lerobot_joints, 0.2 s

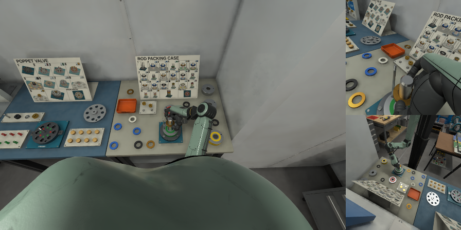R joints -17 7 104 45 -97 -28, 422 289 123, -41 20 -89, 41 91 2, 28, tips 22 24 130, 22 88 131, 8 54 76, -13 51 68. Torso joints 764. Base. Head 34 58. Camera 87 38 880, 44 30 -85, 56 -83 0
{"j1.pos": -17.1, "j2.pos": 7.2, "j3.pos": 103.8, "j4.pos": 45.0, "j5.pos": -97.3, "j6.pos": -28.1, "grip.pos": 24, "thumb_x.pos": 21.7, "thumb_y.pos": 23.9, "thumb_z.pos": 129.9, "index_x.pos": 22.4, "index_y.pos": 87.5, "index_z.pos": 131.0, "middle_x.pos": 8.0, "middle_y.pos": 53.6, "middle_z.pos": 76.2, "ring_x.pos": -13.4, "ring_y.pos": 51.4, "ring_z.pos": 67.9, "t1.pos": 764.1, "forward.pos": 0.0, "left.pos": 0.0, "turn_left.pos": 0.0, "pan.pos": 34.3, "tilt.pos": 57.9}

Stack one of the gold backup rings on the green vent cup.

{"j1.pos": -14.7, "j2.pos": 8.8, "j3.pos": 93.7, "j4.pos": 51.0, "j5.pos": -96.6, "j6.pos": -29.5, "grip.pos": 11, "thumb_x.pos": 23.4, "thumb_y.pos": 40.0, "thumb_z.pos": 124.8, "index_x.pos": 24.7, "index_y.pos": 71.6, "index_z.pos": 124.1, "middle_x.pos": 7.9, "middle_y.pos": 53.6, "middle_z.pos": 77.1, "ring_x.pos": -13.3, "ring_y.pos": 51.3, "ring_z.pos": 68.4, "t1.pos": 764.1, "forward.pos": 0.0, "left.pos": 0.0, "turn_left.pos": 0.0, "pan.pos": 34.1, "tilt.pos": 57.9}
